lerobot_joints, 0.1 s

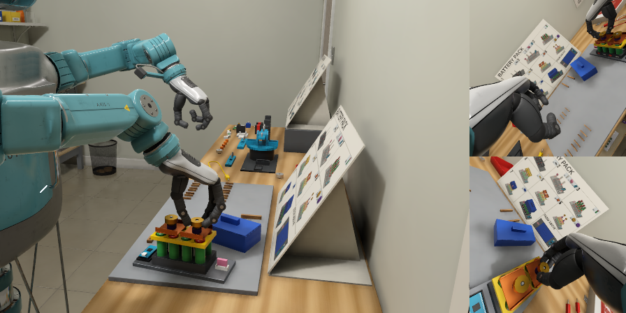R joints 102 32 -98 109 57 -66 67, 530 -70 112, -1 -1 -100, 95 32 -1, 17, tips 15 30 124, 24 62 125, 6 62 125. L joints 124 75 -103 133 76 -68 48, 437 266 198, -1 0 -100, -97 25 1, 12, tips 18 -28 107, 18 -66 108, 6 -44 74. Torso joints 280. Camera 700 -760 442, -14 95 -28, 99 15 2
{"right_j1.pos": 102.0, "right_j2.pos": 32.1, "right_j3.pos": -98.1, "right_j4.pos": 108.6, "right_j5.pos": 57.2, "right_j6.pos": -66.0, "right_j7.pos": 67.0, "right_grip.pos": 18, "right_thumb_x.pos": 14.7, "right_thumb_y.pos": 29.8, "right_thumb_z.pos": 123.8, "right_index_x.pos": 24.0, "right_index_y.pos": 61.8, "right_index_z.pos": 125.1, "right_middle_x.pos": 5.8, "right_middle_y.pos": 62.1, "right_middle_z.pos": 125.2, "left_j1.pos": 123.8, "left_j2.pos": 75.4, "left_j3.pos": -102.7, "left_j4.pos": 133.4, "left_j5.pos": 76.4, "left_j6.pos": -68.3, "left_j7.pos": 47.5, "left_grip.pos": 12, "left_thumb_x.pos": 17.6, "left_thumb_y.pos": -27.8, "left_thumb_z.pos": 106.6, "left_index_x.pos": 17.9, "left_index_y.pos": -65.7, "left_index_z.pos": 108.2, "left_middle_x.pos": 6.4, "left_middle_y.pos": -43.5, "left_middle_z.pos": 73.8, "t1.pos": 280.2}

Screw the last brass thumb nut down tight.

{"right_j1.pos": 101.7, "right_j2.pos": 23.7, "right_j3.pos": -97.7, "right_j4.pos": 106.3, "right_j5.pos": 54.0, "right_j6.pos": -85.8, "right_j7.pos": 95.6, "right_grip.pos": 3, "right_thumb_x.pos": 15.9, "right_thumb_y.pos": 40.3, "right_thumb_z.pos": 121.2, "right_index_x.pos": 22.9, "right_index_y.pos": 56.0, "right_index_z.pos": 123.4, "right_middle_x.pos": 5.6, "right_middle_y.pos": 55.9, "right_middle_z.pos": 122.8, "left_j1.pos": 123.9, "left_j2.pos": 75.4, "left_j3.pos": -102.7, "left_j4.pos": 133.4, "left_j5.pos": 76.5, "left_j6.pos": -68.3, "left_j7.pos": 47.5, "left_grip.pos": 12, "left_thumb_x.pos": 17.6, "left_thumb_y.pos": -27.9, "left_thumb_z.pos": 106.6, "left_index_x.pos": 17.9, "left_index_y.pos": -65.0, "left_index_z.pos": 108.2, "left_middle_x.pos": 6.4, "left_middle_y.pos": -43.6, "left_middle_z.pos": 73.7, "t1.pos": 280.1}
